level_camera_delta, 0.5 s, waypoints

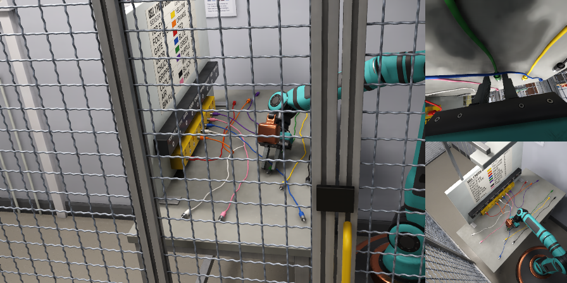R 106 884 1467, -32 68 -66, 90 0 -44, 26. Camera 901, -4 47 88, 100 9 0

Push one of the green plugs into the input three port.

R500497500500500500474
